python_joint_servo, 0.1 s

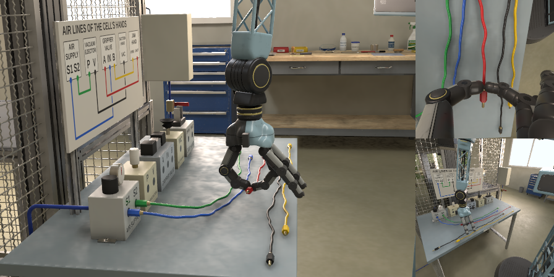R joints -16 68 4 104 -15 9 -125, 609 197 63, -2 1 -100, -93 38 2, 0, tips 0 -14 158, 30 118 163, 0 9 160, -30 117 164. Torso joints 863. Base. Camera 873 1393 493, -13 -96 -24, -99 14 -2
arm.servo_j([-0.284, 1.189, 0.062, 1.811, -0.261, 0.164, -2.189])
arm.gripper.move(0.000)
arm.move_thumb(0.000, -0.014, 0.158)
arm.move_index(0.030, 0.118, 0.163)
arm.move_middle(0.000, 0.009, 0.160)
arm.move_ring(-0.030, 0.117, 0.164)
torso.move(0.863)
base.move(0.000, 0.000, 0.000)

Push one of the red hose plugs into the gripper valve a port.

arm.servo_j([-0.239, 1.129, 0.075, 1.813, -0.164, 0.242, -2.114])
arm.move_thumb(0.000, -0.008, 0.155)
arm.move_index(0.030, 0.115, 0.165)
arm.move_middle(0.000, -0.001, 0.155)
arm.move_ring(-0.030, 0.114, 0.166)
torso.move(0.864)
